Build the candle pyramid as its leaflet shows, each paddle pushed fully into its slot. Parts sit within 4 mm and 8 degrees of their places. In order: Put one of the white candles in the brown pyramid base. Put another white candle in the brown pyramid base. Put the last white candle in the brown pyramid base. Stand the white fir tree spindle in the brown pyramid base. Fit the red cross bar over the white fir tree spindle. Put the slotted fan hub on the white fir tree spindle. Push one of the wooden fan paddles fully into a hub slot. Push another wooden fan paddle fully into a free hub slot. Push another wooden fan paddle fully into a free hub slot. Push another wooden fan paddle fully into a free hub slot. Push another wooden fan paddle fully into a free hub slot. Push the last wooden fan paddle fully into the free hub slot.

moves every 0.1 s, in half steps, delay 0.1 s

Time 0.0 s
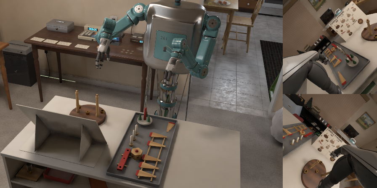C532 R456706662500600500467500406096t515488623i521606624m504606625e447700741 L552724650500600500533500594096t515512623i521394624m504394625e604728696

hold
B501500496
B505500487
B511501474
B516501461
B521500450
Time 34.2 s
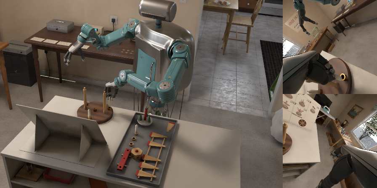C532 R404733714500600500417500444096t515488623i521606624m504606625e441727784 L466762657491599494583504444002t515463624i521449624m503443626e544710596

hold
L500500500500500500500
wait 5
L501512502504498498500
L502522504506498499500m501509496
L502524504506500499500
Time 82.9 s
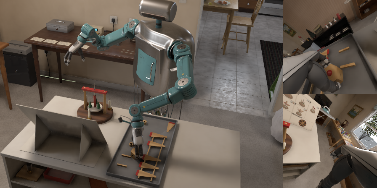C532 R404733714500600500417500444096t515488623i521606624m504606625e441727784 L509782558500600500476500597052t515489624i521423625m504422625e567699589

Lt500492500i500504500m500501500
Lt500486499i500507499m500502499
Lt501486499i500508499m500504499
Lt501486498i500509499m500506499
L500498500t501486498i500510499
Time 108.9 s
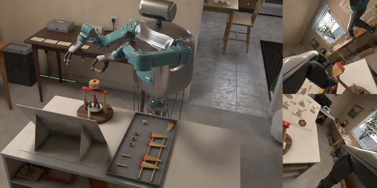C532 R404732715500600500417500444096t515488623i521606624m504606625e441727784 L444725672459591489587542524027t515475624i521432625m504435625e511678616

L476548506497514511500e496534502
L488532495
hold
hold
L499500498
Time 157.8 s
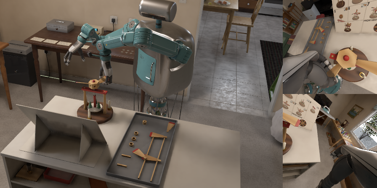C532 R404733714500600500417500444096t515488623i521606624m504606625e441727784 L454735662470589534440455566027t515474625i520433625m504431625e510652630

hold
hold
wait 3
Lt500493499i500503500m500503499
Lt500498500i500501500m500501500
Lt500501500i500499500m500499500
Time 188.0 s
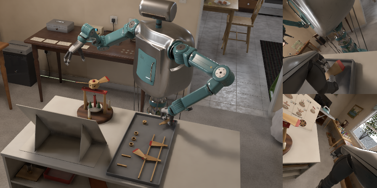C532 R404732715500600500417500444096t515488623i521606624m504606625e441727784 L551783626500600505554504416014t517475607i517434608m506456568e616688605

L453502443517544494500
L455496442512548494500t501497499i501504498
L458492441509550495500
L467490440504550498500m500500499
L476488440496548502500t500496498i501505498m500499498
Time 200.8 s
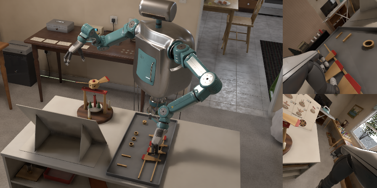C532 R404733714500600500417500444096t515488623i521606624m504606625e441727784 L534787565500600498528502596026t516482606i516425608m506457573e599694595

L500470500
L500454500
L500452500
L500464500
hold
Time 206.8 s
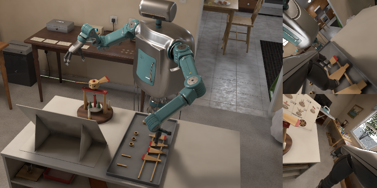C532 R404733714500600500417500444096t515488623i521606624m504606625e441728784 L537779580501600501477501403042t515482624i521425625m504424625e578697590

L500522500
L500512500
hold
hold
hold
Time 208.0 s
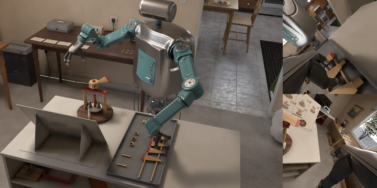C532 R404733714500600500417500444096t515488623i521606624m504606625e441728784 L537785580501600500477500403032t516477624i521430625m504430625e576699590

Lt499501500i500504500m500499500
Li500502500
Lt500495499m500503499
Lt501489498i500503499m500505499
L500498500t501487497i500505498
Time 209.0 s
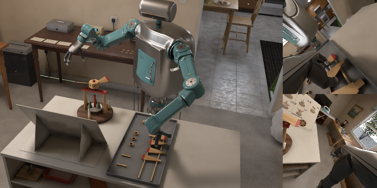C532 R404733714500600500417500444096t515488623i521606624m504606625e441727784 L537781580501600500477500403027t516475624i521433625m504432626e577698590

L500470500
L500482500
hold
L500498500
hold
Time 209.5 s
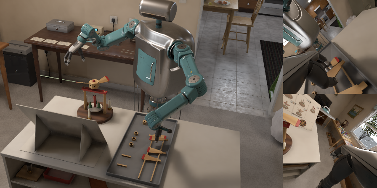C532 R404733714500600500417500444096t515488623i521606624m504606625e441727784 L537775580501600500477500403027t516475624i521434625m504432626e580695590

hold
L474490511498486496500
L447480525493472495500
L423470538490458494500
L411466546487448493500
L404460549486444491500e478480496
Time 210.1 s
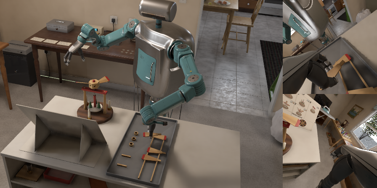C532 R404733714500600500417500444096t515488623i521606624m504606625e441727784 L525770585505600496500496400027t516475624i521434625m504432626e578694589

L402460550486442491500e469478496
L403458552486440491500e460478496
L403458552486440491500
L406458553488440490500
L405458551488440490500
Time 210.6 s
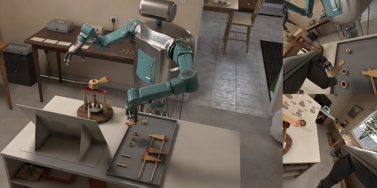C532 R404733714500600500417500444096t515488623i521606624m504606625e441727784 L501759598519598488548481415027t516475624i521434625m504432626e569689588

L406458553487440489500
L406456553487438489500e421460513
L406456553487438489500e414452522
L407456550486438487500e404456531
L407458550488440486500e400458542
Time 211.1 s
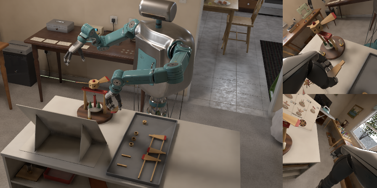C532 R404733714500600500417500444096t515488623i521606624m504606625e441727784 L476748612535593492582466455027t516475624i521434625m504432626e549680591

L407458550489440488500e401456553
L408458549491440487500
L414460547491444487500
L430466538493454490500
L449476528496468493500
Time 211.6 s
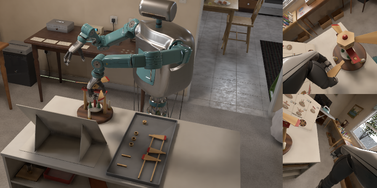C532 R404733714500600500417500444096t515488623i521606624m504606625e441727784 L453737625548588506588452504027t516475624i521434625m504432626e523670605

L474488515498482496500
L489496505
hold
hold
hold
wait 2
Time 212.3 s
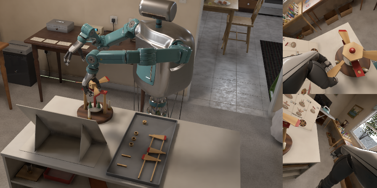C532 R404733714500600500417500444096t515488623i521606624m504606625e441727784 L448735628549587510586450514027t516475624i521434625m504432626e516670612

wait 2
L497500508499500498500
L497502515
L496502518497500499500
L496500513
L497500511
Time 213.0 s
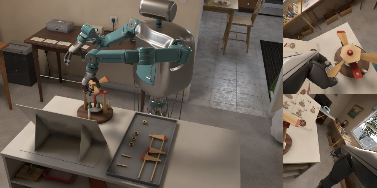C532 R404733714500600500417500444096t515488623i521606624m504606625e441727784 L447735630550586509585450515027t516475624i521434625m504432626e515669613

L498500510
hold
L499500503
hold
hold
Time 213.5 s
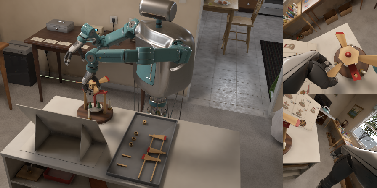C532 R404733714500600500417500444096t515488623i521606624m504606625e441727784 L447735632549586509585450515027t516475624i521434625m504432626e514669614

hold
hold
hold
L498500505
L497500511
L496500513t501490498i499506498m501507497
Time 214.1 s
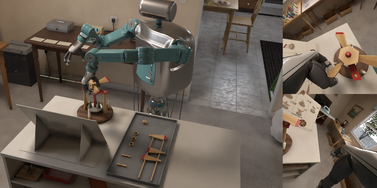C532 R404733714500600500417500444096t515488623i521606624m504606625e441727784 L447735632549586509585450515027t516475624i521434625m504432626e514669615

L496500513
L497500513
L497500513
Li500505499m500505499
hold
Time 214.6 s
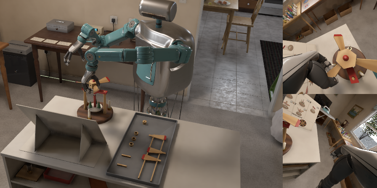C532 R404733714500600500417500444096t515488623i521606624m504606625e441727784 L446735635550586509585450515026t516475624i520434625m505433625e512669616

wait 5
Lt500495499i500502499m500502499
Lt499500500i500501500m500501500
Lt500501500i500499500m500499500
Lt500502500i500498500m500498500
Lt500502500i500497500m500497500
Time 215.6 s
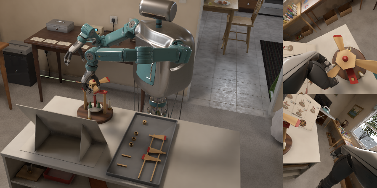C532 R404733714500600500417500444096t515488623i521606624m504606625e441727784 L446735636549586509585450515029t516477624i520434625m504432626e512669616

Lt500502500i500497500m500497500
Lt500505500i500493500m500493500
hold
Lt499503500
hold
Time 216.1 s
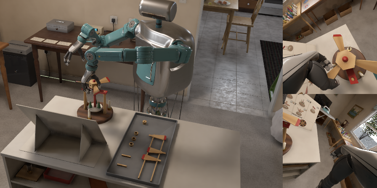C532 R404733714500600500417500444096t515488623i521606624m504606625e441727784 L446735636549586509585450515041t516481624i520426625m504425625e512669616

L495490498i501499501
L485470497e490488516
L485448492501496502500e496478513
L497432486502494504500e512466501
L522446464504488507500
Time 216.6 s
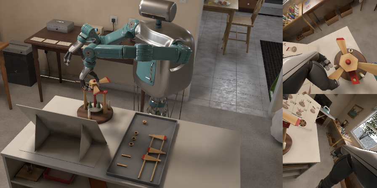C532 R404733714500600500417500444096t515488623i521606624m504606625e441728784 L444727635549587510585450516043t515482624i521425626m504424625e511667618

L549482434503482510500
L566518414503478510500
L569536411501478511500e591502428
L569544415498480510500
L568546418498480510500
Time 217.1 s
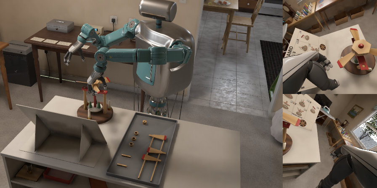C532 R404733714500600500417500444096t515488623i521606624m504606625e441727784 L457728617538591519586458530043t515482624i521425626m504424625e529663604

L568548418498478510500
L568552418496478509500e580520463
L569552420496478509500e579518470
L568550422494478510500
L571552423493476508500
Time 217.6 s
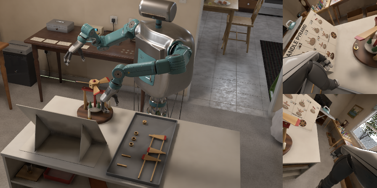C532 R404732714500600500417500444096t515488623i521606624m504606625e441728784 L475741596526594522582467547043t515482624i521425626m504424625e551668593

L572554425493476508500e580546481
L572552425491474509500
L574552426489474510500
L576550429488472508500e577540501
L578552433488470506500
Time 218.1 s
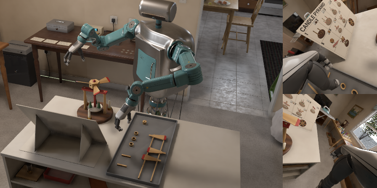C532 R404732714500600500417500444096t515488623i521606624m504606625e440728784 L493754576513597519571478567043t515482624i521425626m504424625e572678589

L581550434486468507500
L583548435484468508500
L588544439483466506500
L590542443482462505500
L584536453482464505500
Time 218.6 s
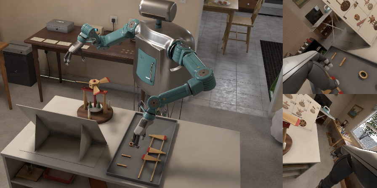C532 R404733714500600500417500444096t515488623i521606624m504606625e441727784 L515767559502600508548492587043t515482624i521425626m504424625e590687591

L567526463486472503500
L543514478491482500500
L520506490
L505502497497498499500
hold
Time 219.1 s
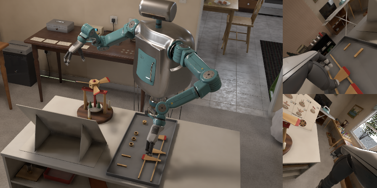C532 R404733714500600500417500444096t515488623i521606624m504606625e441727784 L527772552500600500532500595043t515482624i521425626m504424625e598689594

hold
hold
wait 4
L498524501
L496546500501500502500
L496554500
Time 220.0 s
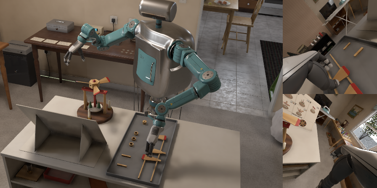C532 R404733715500600500417500444096t515488623i521606624m504606625e441727784 L527775552500600499532501595043t515482624i521425626m504424625e597690594

L497548499
L500536500
L501524502
L501512502
L500504500
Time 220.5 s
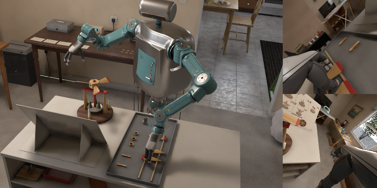C532 R404733714500600500417500444096t515488623i521606624m504606625e441727784 L527785552500600499532501595043t515482624i521425626m504424625e591692592

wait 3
Lt500495500i500507500m500505500
hold
Lt500495500i500507500m500505500
Lt500496500i500507500m500505500
Lt500501500i500502500m500505500
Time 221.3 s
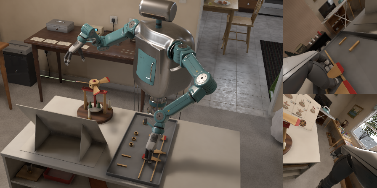C532 R404733714500600500417500444096t515488623i521606624m504606625e441727784 L527785552500600499532501595033t515478624i521431626m504429625e591692592

Lt500501500i500501499m500505500
Lm500505500
Lm500505500
Lm500506500
Lt500495499i500502499m500501499
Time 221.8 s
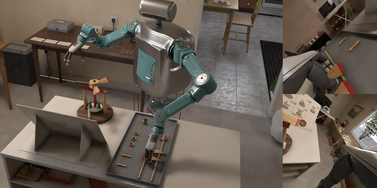C532 R404733714500600500417500444096t515488623i521606624m504606625e441727784 L527785552500600499532501595030t515480625i522433625m504436626e591692592

L500498500t500490498i499504499m500500499
L500492500
L500482500t501492499i500504499m500502499
L500470500t500498500i500502500
L500462500t500503501i500498501m500501500
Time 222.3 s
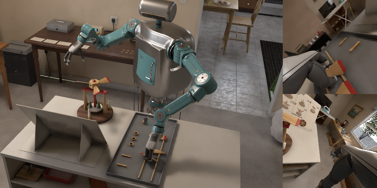C532 R404733714500600500417500444096t515488623i521606624m504606625e441727784 L527783552500600499532501595019t515471623i521436624m504438625e592692592

L500462500t500500501i500501501m500503501
L500470500t500498501i500502501m500503501
L500482500i500504500m500504500
Lt500496500i500505500m500505500
L499498498t500495500i500505500m500505500
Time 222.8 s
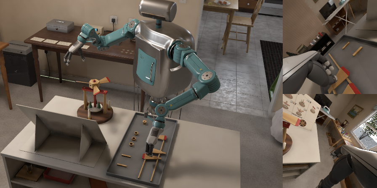C532 R404733714500600500417500444096t515488623i521606624m504606625e441727784 L527775552500600499532501595015t515470624i521438625m504442625e596690594

Li500505500m500505500
Lt500496500i500505500m500505500
Lt500496500i500505500
Lt500501500i500496500m500493500
Lt500508500i500489500m500486500
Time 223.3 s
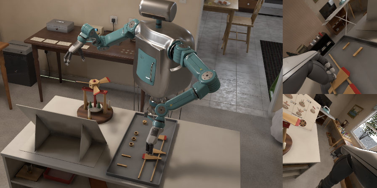C532 R404733714500600500417500444096t515488623i521606624m504606625e441727784 L527775552500600499532501595001t516464624i521446626m504449626e596690594

Lt500514500i500483500m500482500
Lt500513500i500486500m500485500
hold
hold
hold
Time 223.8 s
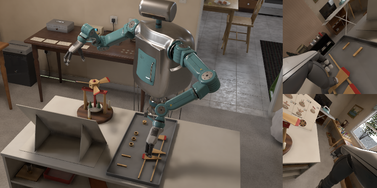C532 R404733714500600500417500444096t515488623i521606624m504606625e441727784 L527775552500600499532501595033t515477624i521429625m504429625e596690594

hold
L501502502500498500500
L501516506500488500500
L502528508500478500500
L502534508500480500500
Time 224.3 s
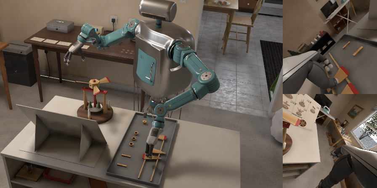C532 R404733714500600500417500444096t515488623i521606624m504606625e441727784 L527777553500600499526501596036t515478624i521428625m504427625e595691593

L500530504500488500500
L499524503
L500520500500498500500
L501516497
L500510496
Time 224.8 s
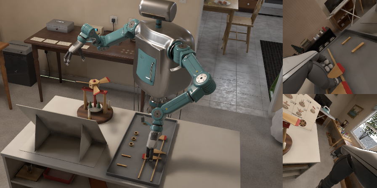C532 R404733714500600500417500444096t515488623i521606624m504606625e441727784 L527784554500600499518501598036t515478624i521428625m504427625e590693592

hold
L500502500
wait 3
Lt500494500i500505500m500505500
hold
Li500505500m500505500
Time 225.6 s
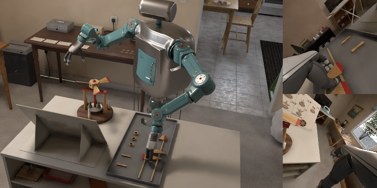C532 R404733714500600500417500444096t515488623i521606624m504606625e441727784 L527785553500600499519501598034t515477624i521429625m504428625e589693591

Lt500501500i500500499m500505500
Lm500505500
Lt500495499i500504499m500501499
Lt500489498i500507499
Lt501488497i500507499
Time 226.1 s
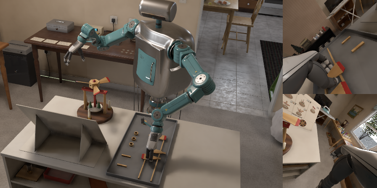C532 R404733714500600500417500444096t515488623i521606624m504606625e441727784 L527785553500600499519501598029t515476625i521431625m504435626e589693591

Lt501490498m500501499
Lm500502499
Lm500503499
Li499507499
hold
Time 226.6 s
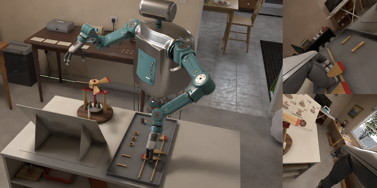C532 R404733714500600500417500444096t515488623i521606624m504606625e441727784 L527785553500600499519501598026t515474624i521431625m504433625e589693591

L500498500
L500494500
L500490500
L500482500
L500472500
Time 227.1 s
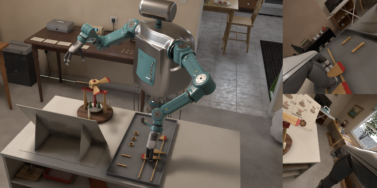C532 R404733714500600500417500444096t515488623i521606624m504606625e441727784 L527783553500600499519501598026t515474624i521431626m504434625e590693592

L500466500
L500466500t502491498i500508498m500501500
L500474500
L499482498
L500490500
